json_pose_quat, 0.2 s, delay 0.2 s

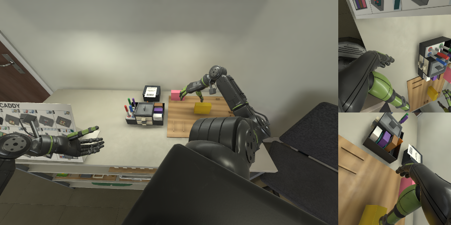R 246 -623 126, 3 -13 -99, 94 35 -2, 96, tips 15 -16 120, 21 110 121, 4 111 122, -12 113 118, -28 110 98. L 464 -145 183, -43 -88 -20, -28 -8 96, 96, tips 15 12 123, 21 -106 124, 4 -106 125, -13 -107 122, -28 -104 102. Base. Head -58 47. Camera 64 -71 620, 36 -58 -73, -85 -53 0
{"right": {"position": [0.246, -0.623, 0.126], "rotation": [0.052, 0.567, 0.821, -0.046], "gripper": 0.096, "thumb": [0.015, -0.016, 0.120], "index": [0.021, 0.110, 0.121], "middle": [0.004, 0.111, 0.122], "ring": [-0.012, 0.113, 0.118], "little": [-0.028, 0.110, 0.098]}, "left": {"position": [0.464, -0.145, 0.183], "rotation": [0.630, 0.730, -0.256, -0.076], "gripper": 0.096, "thumb": [0.015, 0.012, 0.123], "index": [0.021, -0.106, 0.124], "middle": [0.004, -0.106, 0.125], "ring": [-0.013, -0.107, 0.122], "little": [-0.028, -0.104, 0.102]}, "base": [0.000, 0.000, 0.000], "head": [-1.012, 0.821]}

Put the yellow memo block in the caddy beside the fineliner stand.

{"right": {"position": [0.180, -0.670, 0.121], "rotation": [-0.012, 0.500, 0.866, -0.026], "thumb": [0.015, -0.019, 0.119], "index": [0.021, 0.113, 0.120], "middle": [0.004, 0.113, 0.121], "little": [-0.028, 0.111, 0.097]}, "left": {"position": [0.464, -0.144, 0.182]}}
